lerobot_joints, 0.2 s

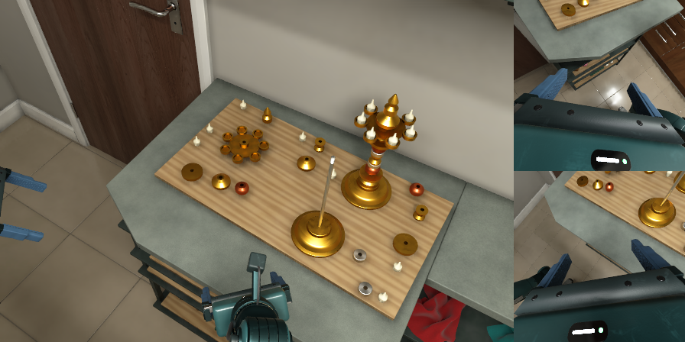R joints 26 55 -14 110 -103 70 -19, 509 -264 177, 50 51 -70, 71 -70 1, 110. L joints 26 56 -27 130 -117 67 7, 437 168 171, 49 -50 -71, -71 -70 0, 110. Torso joints 413. Base. Camera 228 -466 927, 54 33 -78, 52 -85 0
{"right_j1.pos": 25.7, "right_j2.pos": 54.5, "right_j3.pos": -14.4, "right_j4.pos": 109.6, "right_j5.pos": -102.7, "right_j6.pos": 70.0, "right_j7.pos": -18.6, "right_grip.pos": 100, "left_j1.pos": 26.4, "left_j2.pos": 56.1, "left_j3.pos": -26.9, "left_j4.pos": 130.5, "left_j5.pos": -116.5, "left_j6.pos": 67.3, "left_j7.pos": 6.7, "left_grip.pos": 100, "t1.pos": 413.4, "forward.pos": 0.0, "left.pos": 0.0, "turn_left.pos": 0.0}

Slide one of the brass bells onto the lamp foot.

{"right_j1.pos": 25.8, "right_j2.pos": 54.4, "right_j3.pos": -14.5, "right_j4.pos": 109.3, "right_j5.pos": -102.6, "right_j6.pos": 70.0, "right_j7.pos": -18.8, "right_grip.pos": 100, "left_j1.pos": 26.6, "left_j2.pos": 55.9, "left_j3.pos": -27.0, "left_j4.pos": 130.3, "left_j5.pos": -116.5, "left_j6.pos": 67.5, "left_j7.pos": 6.6, "left_grip.pos": 100, "t1.pos": 413.4, "forward.pos": 35.2, "left.pos": -24.3, "turn_left.pos": -0.1}
